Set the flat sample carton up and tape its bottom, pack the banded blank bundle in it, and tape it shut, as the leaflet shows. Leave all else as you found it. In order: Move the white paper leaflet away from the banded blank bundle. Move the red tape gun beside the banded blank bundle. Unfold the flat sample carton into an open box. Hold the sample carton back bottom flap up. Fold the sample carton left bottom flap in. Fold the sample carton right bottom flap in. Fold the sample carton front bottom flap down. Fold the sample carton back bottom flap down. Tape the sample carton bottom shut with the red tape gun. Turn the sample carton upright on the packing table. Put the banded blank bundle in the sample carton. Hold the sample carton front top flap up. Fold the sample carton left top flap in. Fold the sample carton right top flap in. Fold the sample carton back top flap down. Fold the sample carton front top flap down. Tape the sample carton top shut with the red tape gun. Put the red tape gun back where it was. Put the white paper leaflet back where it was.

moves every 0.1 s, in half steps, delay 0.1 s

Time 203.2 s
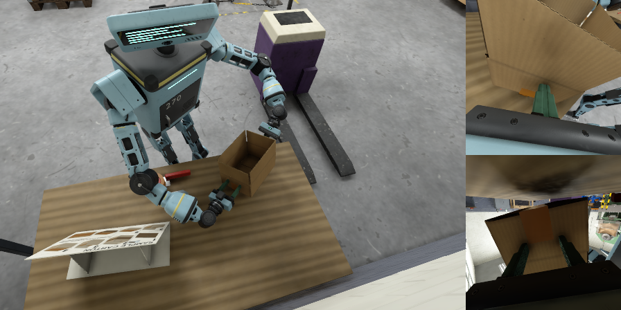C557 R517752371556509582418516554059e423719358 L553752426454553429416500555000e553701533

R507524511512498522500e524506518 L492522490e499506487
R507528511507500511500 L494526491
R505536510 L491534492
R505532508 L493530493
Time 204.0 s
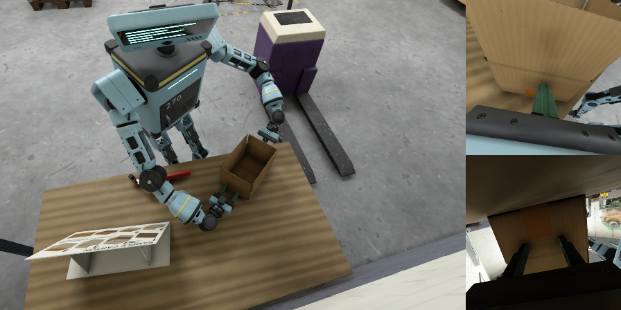C557 R516762368555510583416500555059e431720362 L555761428453553429417500555000e551705533

R488498481 L512500519
R497500493
hold
hold
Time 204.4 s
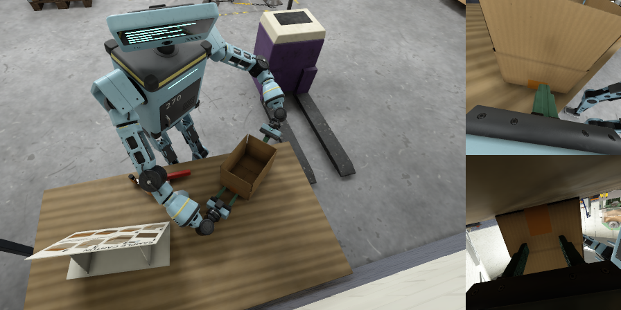C557 R514761365555510583416501555059e431719361 L557761431453553429417500555000e551705535

R490458486 L510458514
R479418473 L520418529e513450539
R469412471497496498500 L525398535
R464438482493492496503 L519406531502500501510
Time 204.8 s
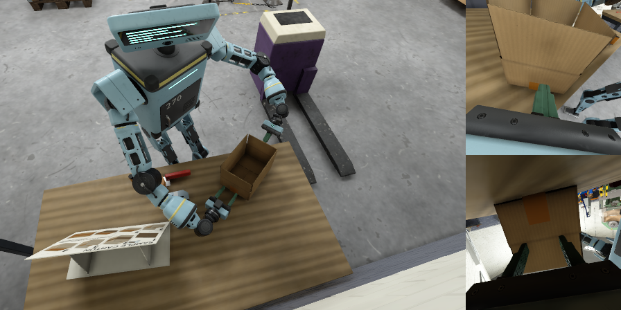C557 R511750361554511583416501555059e420716355 L560750435453553429416500555000e553696541

R469464490488484490500 L516414512503494499508
R471488498482478487503 L509426486504488498519
R470500502479474484500 L497444456506478499500
R467504503477474483500 L490458430508470498519e517470477
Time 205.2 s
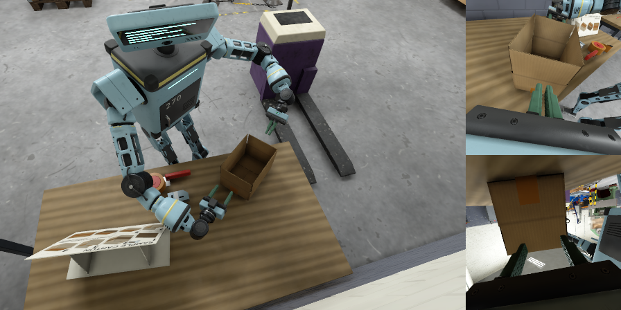C557 R504744360544516588410513543064e419713352 L562732436459555427413500549019e554689544

R467506503477474483500 L485464419511466497500
R465508504477474483503e496482488 L485464419511464497514
R466508505479474484500 L483466421509466496500
R467506503479476484500 L484466424509466496513
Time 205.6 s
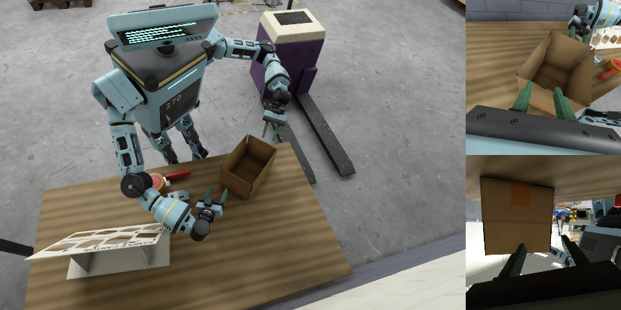C557 R497745361529527592407530521067e418710349 L559725419479561424403499525047e559681534

R469506504479476484500 L486468425509466496500
R466508502477474483503 L486466425509466496500
R467508503477474483500 L491474447506474499500
R466508502477474483500
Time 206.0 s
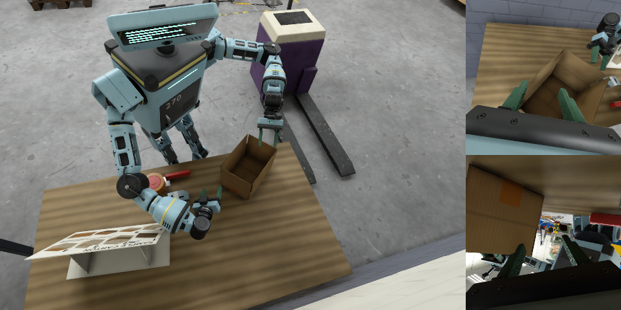C557 R490747361516539591409542497070e415708347 L555717402499566425400500502060e562677519

R467506503477474483500 L503500499
R467506503476476485504
R468508501476476485500 L500500500
R467510500479474484500
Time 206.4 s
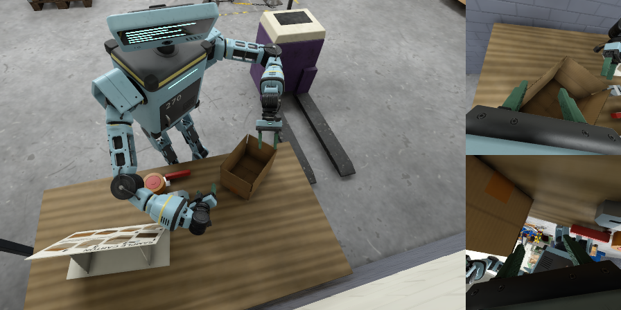C557 R483748362505554584418550473074e410705345 L556717402501566425400500499060e562677519

R467508500479474484500
R468508499477474483503
R469506500477474483500
R469506500477474483500
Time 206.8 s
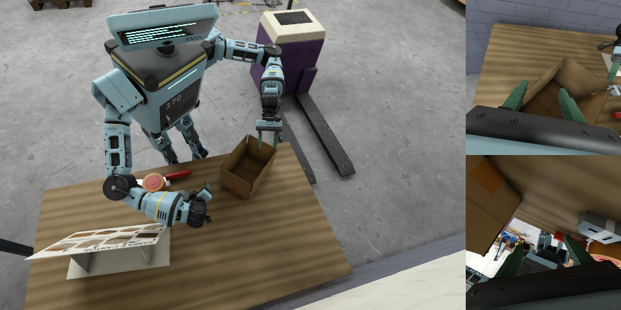C557 R476750362496567574432552449077e404703344 L556717401501566425400500499060e562677519

R469508500477474483500e470482491
R469508500479474484503
R468506499479474484500
R471506498477474483500
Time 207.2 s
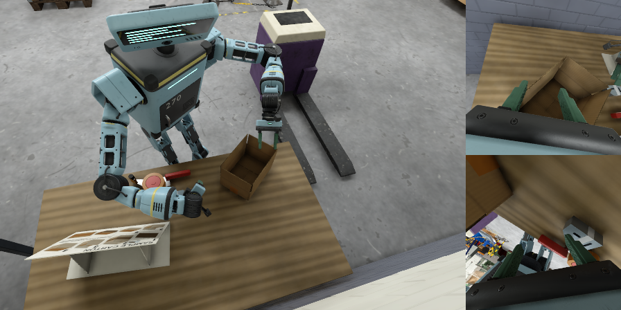C557 R469751362491579560450549428080e398700342 L556717401501566425400500499060e562677519

R471506498477474483500
R471508498477474483503
R471508498477476483500
R472506499479476484500
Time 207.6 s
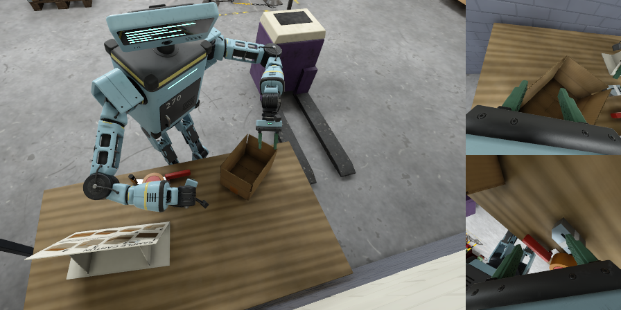C557 R462753361492590544472540413083e390697341 L556717401501566425400500499060e562677519

R472504499479474484500
R472504499477474483504
R473504497477474483500
R473504497479474484500
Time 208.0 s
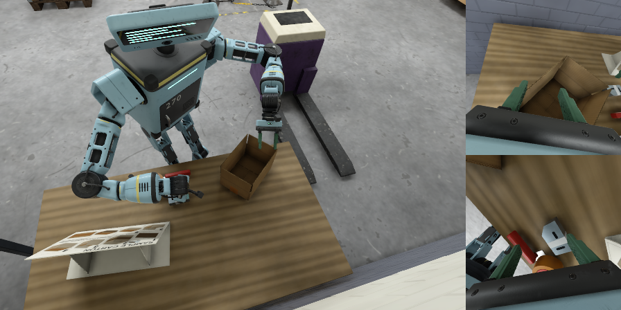C557 R457754361496596527494526404087e381694342 L556717401501566425400500499060e562677519

R473506497479476484500
R475504498477476483503
R475504498477474483500
R474504500479474484500
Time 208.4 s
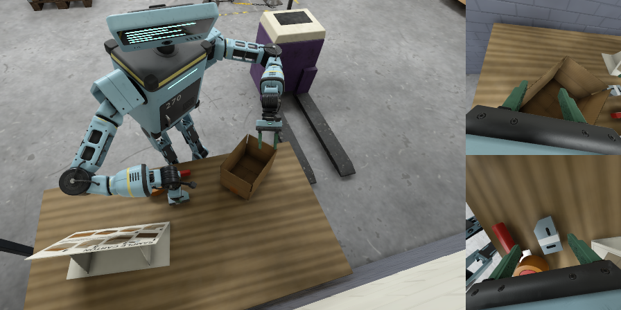C557 R451755361504599510515509402090e372689343 L556717401501566425400500499060e562677519

R483502501486484489500
R493500500
hold
hold
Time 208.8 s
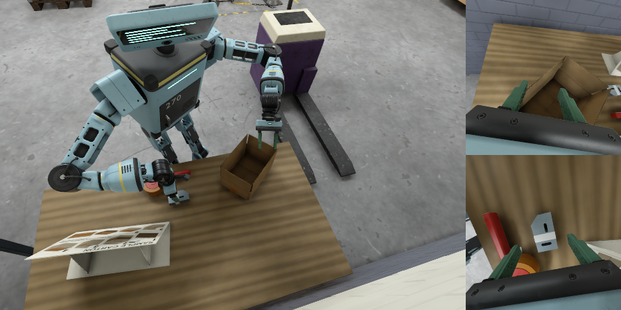C557 R448755361510599502525499403090e368687344 L556717402501566425400500499060e562677519

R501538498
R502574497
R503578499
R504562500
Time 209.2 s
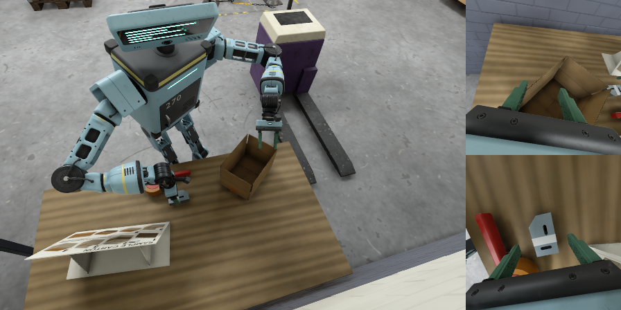C557 R448765360510599502525500403090e370692345 L556717402501566425400500499060e562677519

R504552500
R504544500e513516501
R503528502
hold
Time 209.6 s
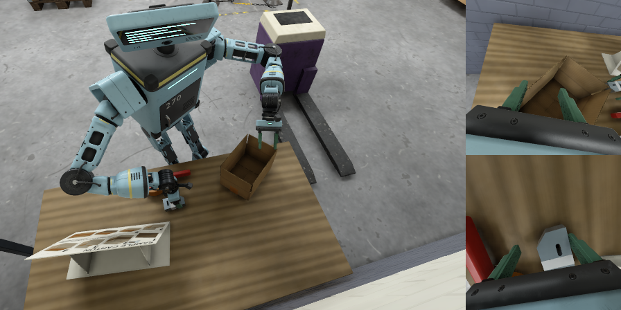C557 R449776360510599502525499403090e373696345 L556717401501566425400500499060e562677519

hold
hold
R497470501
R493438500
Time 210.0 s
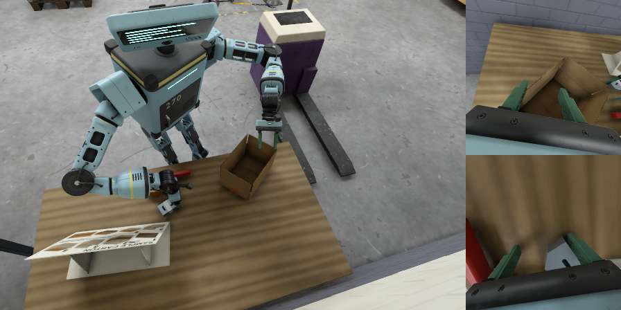C557 R449776361510599502525500403090e372695345 L556717401501566425400500499060e562677519

R492424497
R492428497
R492428497
R494432498
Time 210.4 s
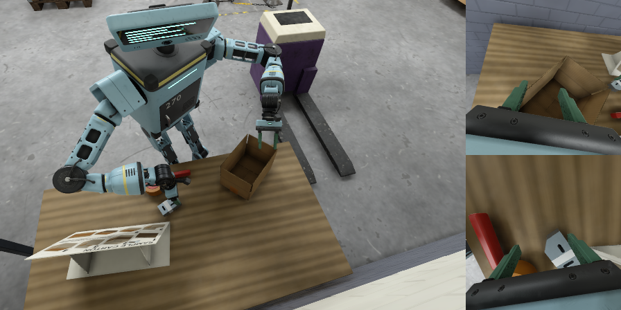C557 R447760360510599502525499403090e368687344 L556717401501566425400500499060e562677519

R497458498
hold
hold
hold
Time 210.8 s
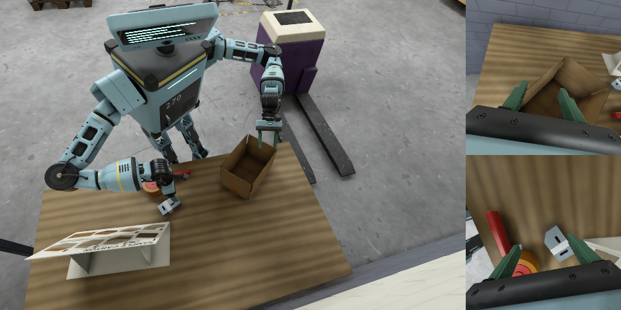C557 R447753360510599502525500403090e367685344 L556717402501566425400500499060e562677519

R488502485500486500500
R476506471500470500500
R472508466500464500500
R472508466500464500500
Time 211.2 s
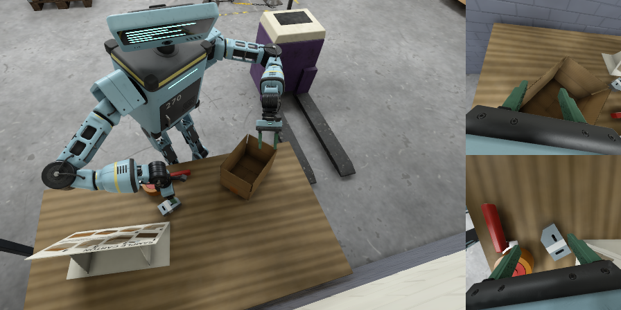C557 R443753356509599504539500408090e363681345 L556717401501566425400500499060e562677519

R470508465500464500500
R474508467500468500500
R484504480500480500500
R494502494
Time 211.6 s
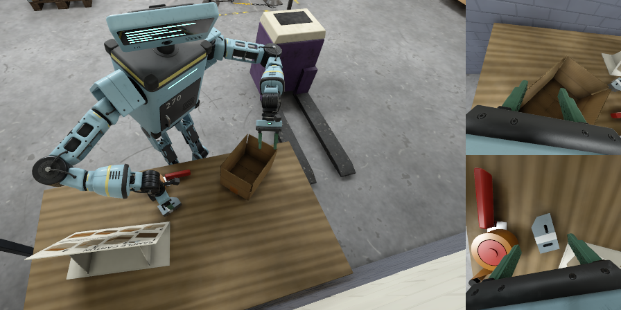C557 R438755349508599506560500420090e360678346 L556717401501566425400500499060e562677519

hold
hold
R503538502
R507574504
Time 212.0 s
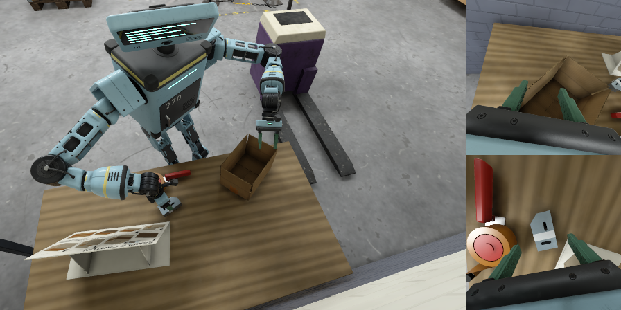C557 R438758349508599506561500421090e360679346 L556717402501566425400500499060e562677519

R507580504
R506562502
R505552503
R504544505
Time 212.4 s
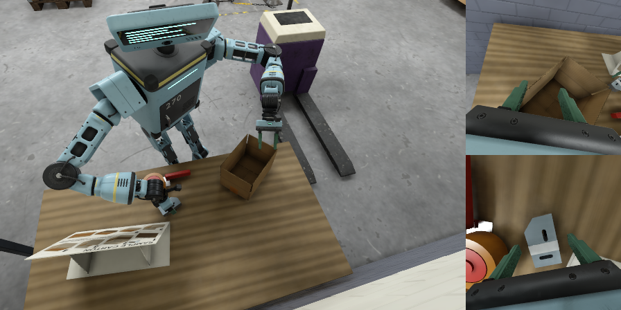C557 R439773349508600506561500421090e364687346 L556717401501566425400500499060e562677519

R501526503
R500508500
hold
R500500500
R500500500500500500460
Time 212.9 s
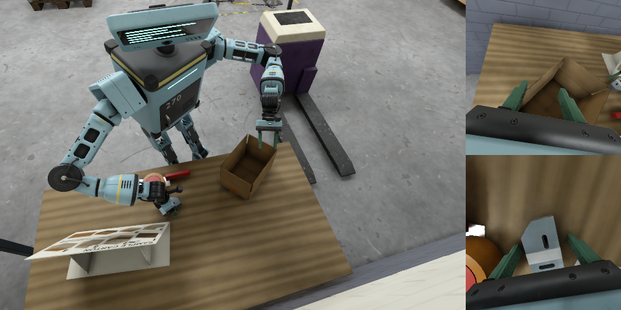C557 R439776350508600506561500421090e365689346 L556717401501566425400500499060e562677519

R500500500500500500460
R500500500500500500460
R500500500500500500460
R501500498500502500460
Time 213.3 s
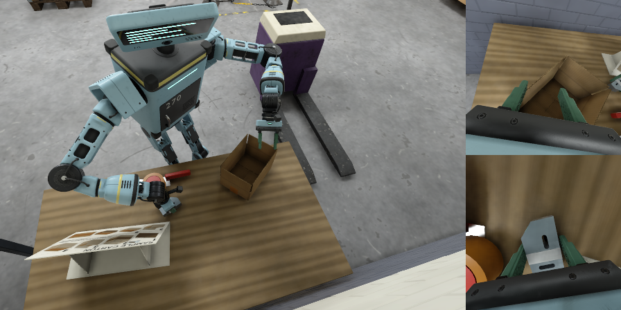C557 R439776350508600506561500421056e365689346 L556717401501566425400500499060e562677519

R501500498500502500490
R500500500500500500490
R500500500500500500490
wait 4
R500470500
